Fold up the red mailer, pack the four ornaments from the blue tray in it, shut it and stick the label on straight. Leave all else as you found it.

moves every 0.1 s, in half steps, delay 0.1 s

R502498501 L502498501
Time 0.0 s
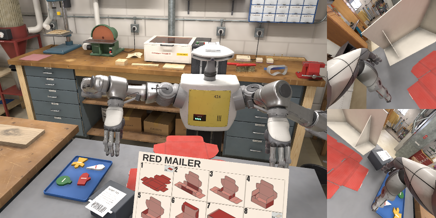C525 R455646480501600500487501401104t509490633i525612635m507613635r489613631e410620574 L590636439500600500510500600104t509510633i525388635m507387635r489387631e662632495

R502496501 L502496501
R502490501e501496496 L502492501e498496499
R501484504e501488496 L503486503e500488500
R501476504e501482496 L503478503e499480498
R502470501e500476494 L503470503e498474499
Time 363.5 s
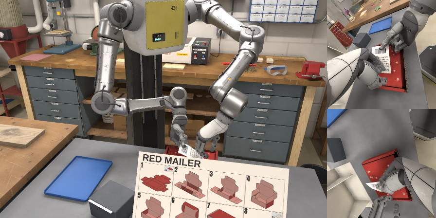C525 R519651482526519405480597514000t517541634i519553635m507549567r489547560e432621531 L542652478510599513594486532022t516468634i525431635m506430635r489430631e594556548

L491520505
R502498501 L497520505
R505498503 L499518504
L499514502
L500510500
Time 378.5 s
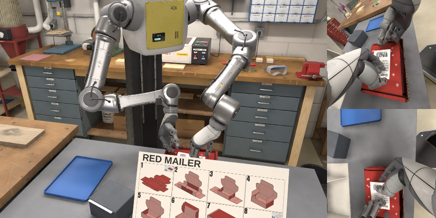C525 R511653483540547422450583524006t516535634i517566635m507547580r489544571e423613518 L538658478513598515593483532021t516468634i525430636m507431634r489430631e587561545

R482490516 L501500504m500474506
R462482529499500498500t500497500i500503500 L497486505
R446476536498500492500t499496500i499504500 L479486508i500499500
R434474539497500488500t500498500i500503500e424486532 L461494511i500499501m501488503
R425474544496500485500t499496500i499505500 L455500510m501495502
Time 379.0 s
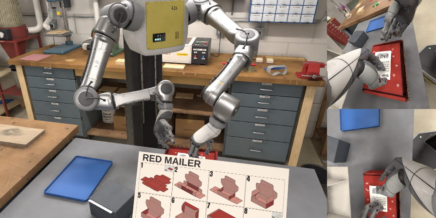C525 R504650488542546422452584524009t516532634i517568635m507547580r489544571e415612521 L537656478513598515593482532029t516468634i525431635m506414639r489429631e588559545

R422476547495502481500t500498500i500503500 L461506511m501498501e474502489
R422478547495502481500t499495500i500505500 L477514508m501502501
R431480542495500483500t499493500i500507500 L491520507m501503501
R460486528497498488500t499493500i500507501 L502526506m500504500
R488496510t499495500 L507530509m500504500
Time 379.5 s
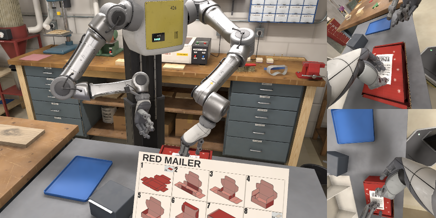C525 R483643499548536420466592521019t515526634i517575635m507547580r489544571e388602533 L528656479513598515593483532026t515468634i525430636m507421639r489429631e584559543

Ri500502500 L511528509m500503500
Lm500500501
L510506507m500499502
L507494509r500501500
L484490511
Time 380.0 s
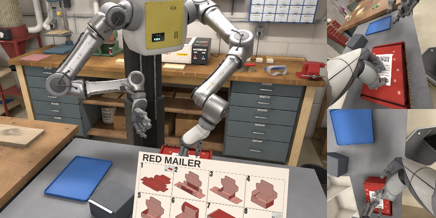C525 R482642500549535420468593520026t514521634i517580635m507547580r489544571e385600534 L528658479513598514593483531022t515468634i525430636m507429635r489430631e584560544

L462488513m500500501
L456490514
L462498513m500499500r500499500
R501498504 L479508508m500499500
L497514505e487508497
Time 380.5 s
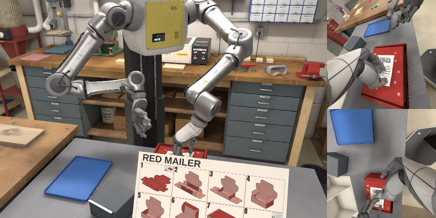C525 R482642500549535420468593520026t514521634i517580635m507547580r489544571e385600534 L520656481514598516593481531022t516468634i525430636m507431636r489431631e581558542

L503516503
L505518505m499498500
hold
L507516504
hold
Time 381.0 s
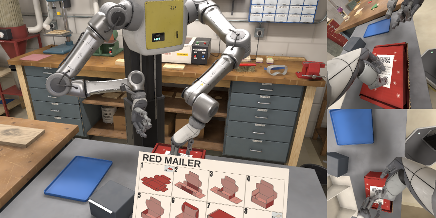C525 R482642501549534420468593520026t514521634i517580635m507547580r489544571e385600534 L519658482513598515593483532020t516468634i525432635m506432634r489431631e580560542

Lm500496502
Li501498501m500495502r500498501
Li501497501
hold
Lm501494503
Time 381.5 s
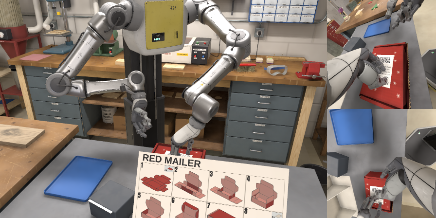C525 R482642501549534420468593520026t514521634i517580635m507547580r489544571e385600534 L519658482513598514593483532020t516468634i525432635m506432634r489431631e580560542

L507514502i500496501r500497501
L507504502m501493503
L507494502r500497501
L502484501i500497501r500499501
L501476502i501500500r500501500
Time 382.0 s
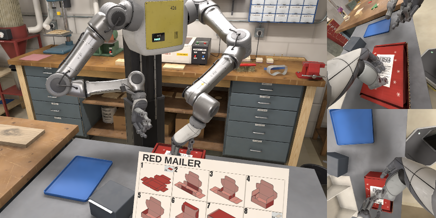C525 R482642500549535420468593520026t514521634i517580635m507547580r489544571e385600534 L519658481513598515593483532022t516468634i525430636m507430635r489429632e580559542

L499480504i500502499r500502499
L496490507m499501500
L477496515m499502500
L455498519m499503499
L443498520m500502499e469492486
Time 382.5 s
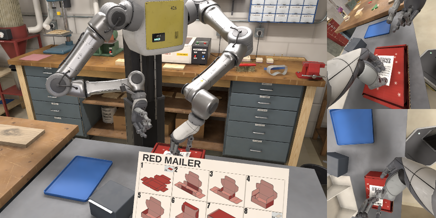C525 R482642500549535420468593520026t514521634i517580635m507547580r489544571e385600534 L517654482514598516593482531023t515468634i525430635m506427637r489430631e581556541

L444500522m500502499e470492488
L467504515m500502499e479504493
L490512509
L501516504
L503518503
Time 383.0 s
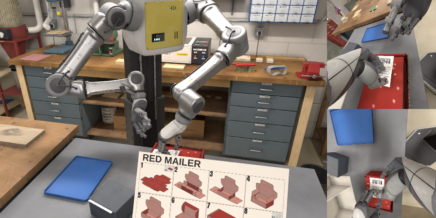C525 R482642500549535420468593520026t514521634i517580635m507547580r489544571e385600534 L507656486514598516593481531022t515468634i525430635m506431635r489430631e575556539

L501516504m501500500
L499516504
L502516506r500499501
Lm501496502
Li500497501m501495502r500497502
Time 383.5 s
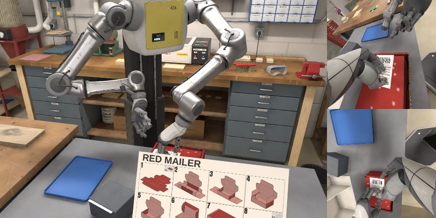C525 R482642501549534420468593520026t514521634i517580635m507547580r489544571e385600534 L506658486513598515593483532019t516468634i525433634m506434634r489432630e574559540

Li500497502m501494503r500496502
Li500496502m501493503
Li500496502m501492503r499495502
Li500495502r499495502
Lm501491503r499494502
L504514505
L504504505i500494502m501490503
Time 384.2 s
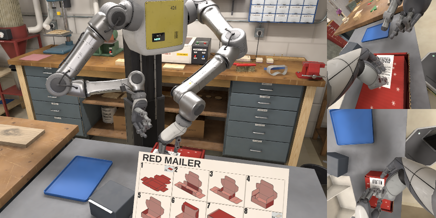C525 R482642501549534420468593520026t514521634i517580635m507547580r489544571e385600534 L506658486513598515593483532019t516468634i525432635m506434635r488432631e575559540

L504492505r500494501
L499482504m501491502r500495501
R499496504t500498500i500502500 L501472504i500499499m501495501r501500500
R496494516t499495500i499505500 L519458507i500503499r500503499
R492490525t500499500i500501500 L541452511t500502501i500501499m500498500r500502499e538460502
